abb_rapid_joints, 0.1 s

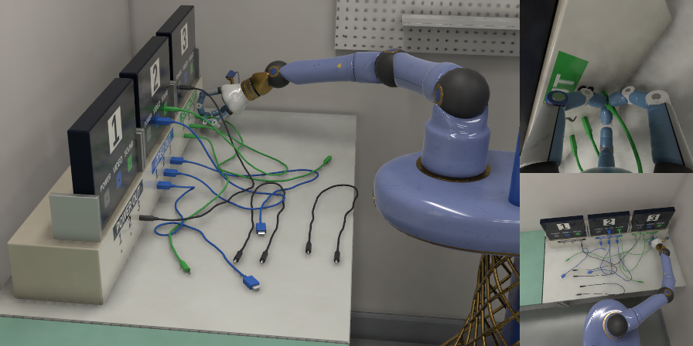R joints 74 97 81 60 119 -24 -36, 700 -416 841, 85 1 -52, -52 -1 -85, 8, tips 0 -9 130, 11 6 131, -11 7 131. Torso joints 523. Base. Camera 300 1646 1645, 10 -90 -42, -99 -12 1
MoveAbsJ [74.1,96.7,80.6,60.4,118.7,-23.6,-35.6], vmax, fine, tool0;
g_MoveTo 7.7;
Set_thumb [0.0,-9.3,130.4];
Set_index [11.2,6.2,131.2];
Set_middle [-11.5,7.0,130.9];
Set_torso [522.7];
Set_base [0.0,0.0,0.0];

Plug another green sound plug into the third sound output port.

MoveAbsJ [73.1,97.1,81.2,59.0,118.9,-23.8,-36.2], vmax, fine, tool0;
g_MoveTo 0.0;
Set_thumb [0.0,-6.5,128.7];
Set_index [-10.8,-0.8,113.2];
Set_middle [9.7,-0.3,114.0];
